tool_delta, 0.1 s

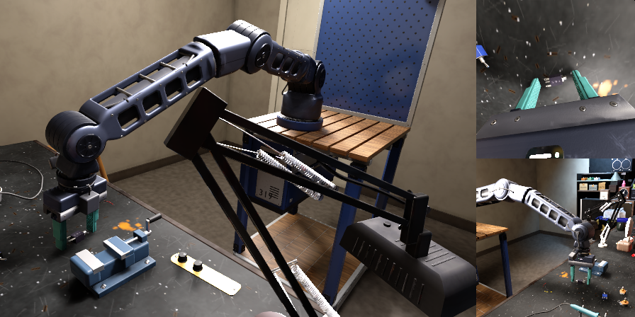R -308 422 588, -12 99 6, 43 0 90, 64. Camera 438, 3 36 93, 100 -8 0

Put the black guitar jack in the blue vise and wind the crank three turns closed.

R500500500500500500460
